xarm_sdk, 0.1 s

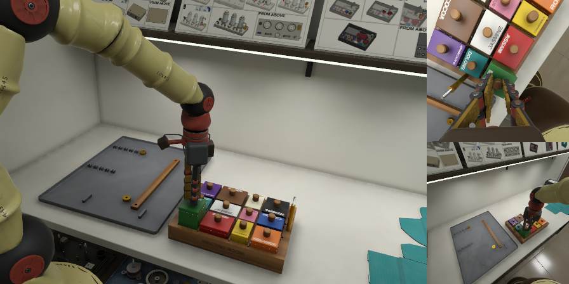R 465 3 997, 0 0 -100, -55 -84 0, 18. Base. Camera -55 -549 1545, 65 61 -45, 71 -70 6
arm.set_servo_cartesian([464.8, 3.3, 997.2, 179.8, -0.1, -33.1])
arm.set_gripper_position(116)
base.move(0.0, 0.0, 0.0)

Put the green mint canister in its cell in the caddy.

arm.set_servo_cartesian([464.7, 2.8, 990.7, 179.8, -0.2, -33.2])
arm.set_gripper_position(2)
